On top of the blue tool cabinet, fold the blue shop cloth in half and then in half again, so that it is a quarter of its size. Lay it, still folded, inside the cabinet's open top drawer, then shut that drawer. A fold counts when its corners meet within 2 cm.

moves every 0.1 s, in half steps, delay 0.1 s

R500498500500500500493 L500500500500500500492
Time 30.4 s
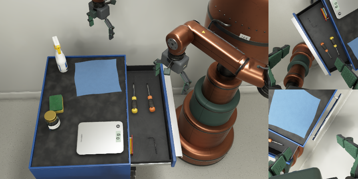C554 R462767542500600500426500567138e515679611 L544747441500600500426500567138e624687400

R496492489500502502500 L492496507500504502500
R489482473500508502480 L476488517497508505479
R480466449497514505500 L456480534494514511500
R470454428497520505478 L437472546493520515478
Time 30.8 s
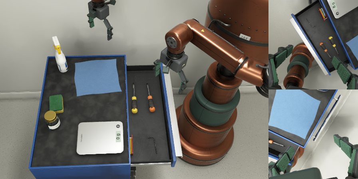C554 R461766539499600500427500569121e514680610 L542746443498600499428499569120e623687401

R463442413496524509500 L425468556490526516500
R461436402496528509476 L421466557490528518477
R460434398494530509500 L420466559490528518500
R460434398494530509477 L420466559492528521479
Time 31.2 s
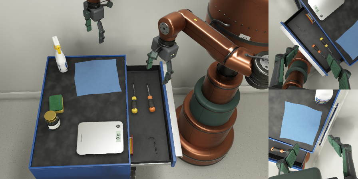C554 R454756524494600498438498579092e509685602 L529740452489599495439497579091e614683408

R458432397494528511500 L420464561492528521500
R460432398496528511475 L418464561490528520475
R460432398496528511500 L418464561490528520500e460472555
R458432397496528511477 L418464561490528520477
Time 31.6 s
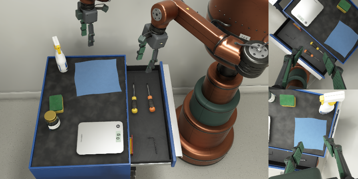C554 R447744507488599496453498588064e503690587 L515735462477597492453496588065e606680417

R458434399494528511500 L418462559492528521500
R458432397494528511478 L420464561492528521478
R461434402496528511500 L420464559492528521500
R463436402496528511487 L422464559492526521485
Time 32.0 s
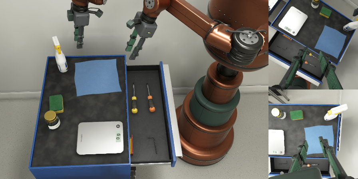C554 R440733489482598495469499595035e499690568 L500729472465593491469497595037e599675428

R469444416496524509500 L430468551492524519500
R473454433496520507500 L442472543493520515500
R482470457 L461480529496514511500
R492484478499506504500 L480488516
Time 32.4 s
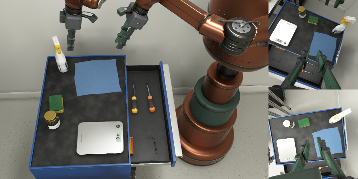C554 R435724475478597496483500598026e498687550 L488723481456589492482500598026e594673438

hold
hold
hold
hold
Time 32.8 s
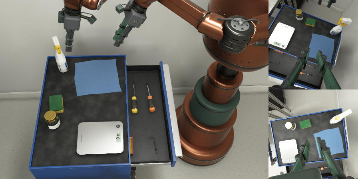C554 R434723473477597497484500599026e498686546 L487722482454588493484500599026e593673440

R500500500 L500500500
R500504500 L500504500
R500512500e500516500 L500512500e500520502
R502522500e500532498 L502522500e499538504
R502532500e501546496 L502532498e498556502
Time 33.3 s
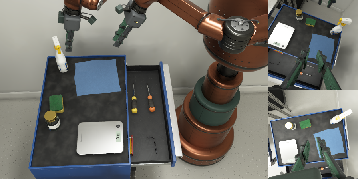C554 R434723473476597496484500599026e498686546 L487723482454588493484500599026e593674440

R500540498e501554494 L500540498e498564502
R502550498e501564494 L502552498e497572504
R502558500e501570494 L502558500e497578504
R500566500e503574496 L502566500e497582504
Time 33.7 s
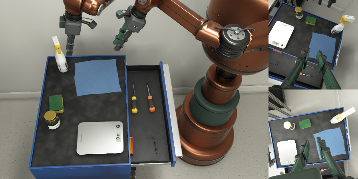C554 R434730473477597496484500599026e498695545 L487730482454588493484500599026e593684440

R500562500e500570498 L500562500e497576504
R500560500e500568498 L500560500e497574504
R502554498e498564498 L500552498e498568502
R502556498e499566496 L502558500e498570502
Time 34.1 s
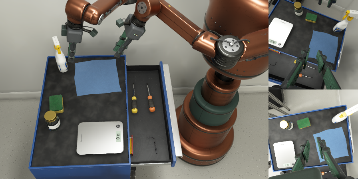C554 R434741473476597496484500599026e498707545 L486741482454588493484500599026e593698440

R502556498e499566496 L502558500e498570502
R500554500e498562498 L502554500e498566502
R500550500e498558498 L500550500e496562499
R500550500e498560498 L500550500e496562499
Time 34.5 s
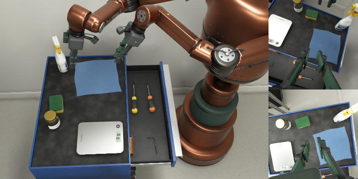C554 R434751473476597496484500599026e498719544 L487751482454588493484500599026e592710440

R502550500e496562497 L502552500e496564499
R502554500e496564497 L502554498e496566499
R502552500e496560499 L502552500e496564499
R502552500e496558497 L500550500e496562499
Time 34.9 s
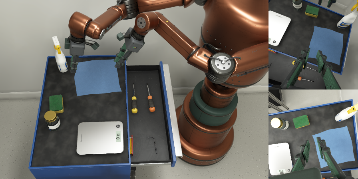C554 R434760473476597496484500599026e498729544 L487760482454588493484500599026e592721440

R500548500e496556497 L500548500e494560499
R500552500e496560497 L500552498e494564499
R500550498e496560497 L502552498e494564499
R500550498e496558497 L502550500e494562499
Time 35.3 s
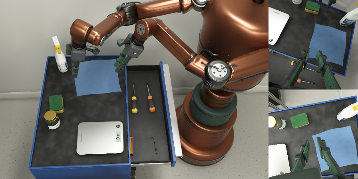C554 R434769473476597496484500599026e497739543 L487769482454588493484500599026e591731440

R502546498e495556497 L502544500500500500500e494558499
R502548500e494558499 L502546500e494558499
R502548500e494560499 L500550500e494562499
R500550500e494560499 L500552498e492564498
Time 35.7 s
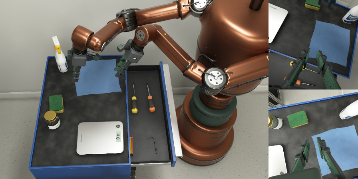C554 R434778473476597496484500599026e496749543 L487777482454588493484500599026e590742440

R500548500e495560497 L500550498e493564496
R500548500e495560497 L502548498e493564496
R502548500e495560497 L502548500e492564498
R502548500e495560497 L502546502e492562498
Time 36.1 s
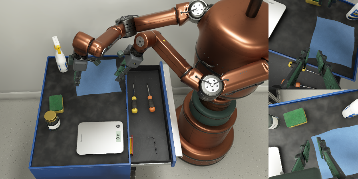C554 R434786473476597496484500599026e495760543 L487786481454588493484500599026e589753439

R502548500e495560497 L500548500e492564500
R502546500e493560496 L502546500e492564500
R502542500e493560494 L502544500e490564500
R500534500e491556492 L502536500e488560500
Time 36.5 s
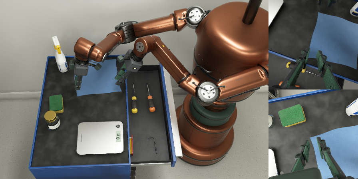C554 R434795473476597496484500599026e494770542 L487795482454588493484500599026e588764439

R502526500e493548492 L500526500e489552504
R502516500e495534493 L500516500e492538507
R502506500e499518494 L502506500e496522507
R502500500
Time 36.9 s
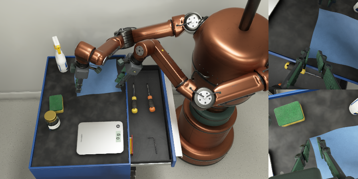C554 R434800473476597496484500599026e493779541 L486800482454588493484500599026e586773439

hold
hold
R500504500 L500504500
R500518500e501502515 L500518500
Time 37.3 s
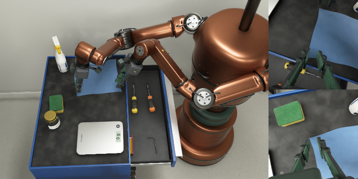C554 R434800473476597496484500599026e493779541 L487800482454588493484500599026e586775439

R498534502500500502500e499498526 L498534502
R497546504e498494538 L496544501
R498546502498502500500e497492534 L496544501
R498536502e498490528 L498536500
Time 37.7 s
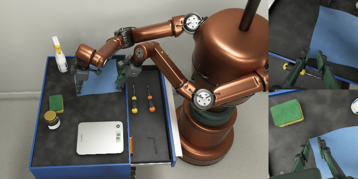C554 R434805474476597497484499599026e493779544 L486805482454588493484500599026e586777440

R500526500e498492520 L502528498
R500516500e499494514 L500516498
hold
L500506500498500500500
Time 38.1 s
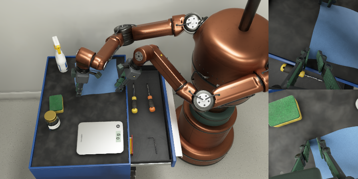C554 R433810474476597496485500599026e492777548 L486809482454588493484500599026e587779440

hold
hold
hold
hold
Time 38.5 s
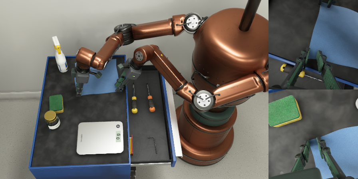C554 R433810474476597496485501599026e492777548 L486809482453588493484500599025e587779440

R502508500502500500495 L500508498500500500496
L500508500
R502508502500500500490 L500508500500500500493
R499508504 L500508502498500498500
R498508508500500500496 L499508504498500498494
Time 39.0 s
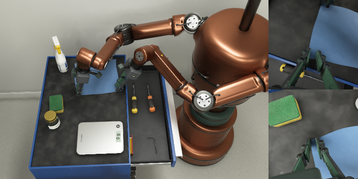C554 R433810474476597496485500599017e492777548 L486810482453588493484499599018e587780440

R498508508 L499508504
R498508508502500500493 L499508504498500498493
R498508510502500498493 L501508506498500500494
R498508510502500498495 L500508508500500500495
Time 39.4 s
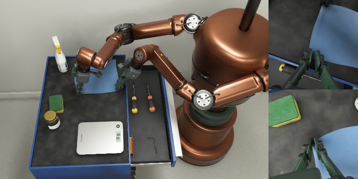C554 R433810475475597496485501599009e492778549 L486810483453588493484500599009e587779441

R498506510 L500508508
R498506508500500500500 L501506506500500498500
R498506508 L501506506
R498504508 L500504508
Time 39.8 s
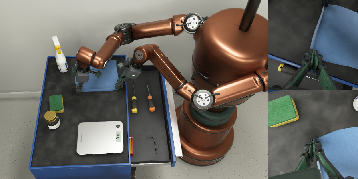C554 R433810476476597496485500599002e492777550 L486810484453588493484500599002e587780441

R498488512e497484514 L500488512
R496470518e493464523 L498470520
R495450525e492448531 L498450528e486452509
R497436534e492436537 L500440537e483438511
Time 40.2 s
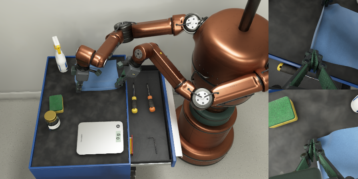C554 R432809478476597496485500599002e492775553 L485808486454588493484500599002e586778443

R496436546e497440544 L498438547499500504500e483434515
R492440560500500498500e501438553 L496442558499500506500e485436523
R489450573e505440562 L495452574498500510500e485438532
R487460581501500496500e509448565 L495462581498500510500e486436536
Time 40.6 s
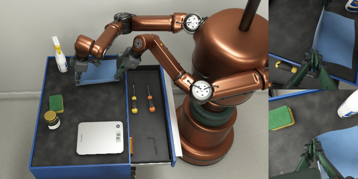C554 R432799485476597496485500599002e491765560 L484798494452587492484500599002e583767446

R490476578 L496476579500500510500e488452538
R490488567 L496488567e493464535
R493496543 L497496542501500504500e495478523
hold
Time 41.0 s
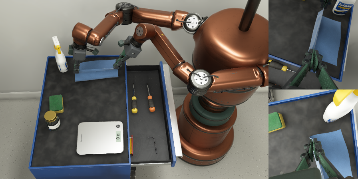C554 R429794498478597497485500599002e493758570 L483793507447584491484501599002e581758452

hold
hold
R500500500500500500500
hold
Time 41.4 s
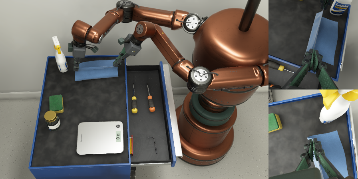C554 R429793501478597497485500599002e493757572 L483793509446584491484500599002e580757454

hold
hold
hold
R496506520 L500508520500502502500e498490510
R492516539500500498500 L499516543499502504500e498478520
